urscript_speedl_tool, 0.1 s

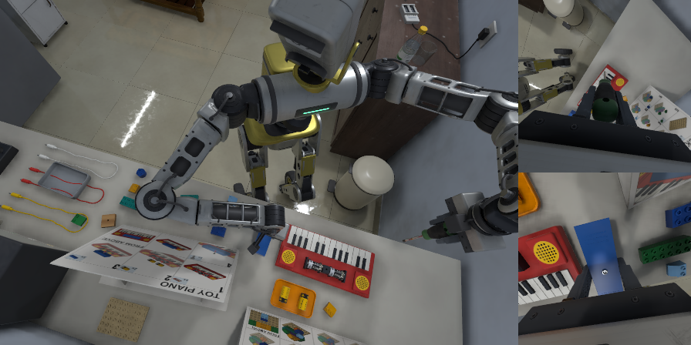R 74 873 163, 0 100 0, -93 0 37, 45. L 457 584 116, 0 100 1, 9 1 -100, 33. Base. Camera 937, 5 92 40, 100 -6 0

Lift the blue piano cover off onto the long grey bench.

speedl(in_tool([-0.001, 0.001, 0.009, 0.00, 0.00, 0.00]), a=5) # right
rq_move(173) # right
speedl(in_tool([0.003, -0.002, -0.001, 0.00, 0.00, 0.00]), a=5) # left
rq_move(203) # left
set_base([0.000, 0.000, 0.00])
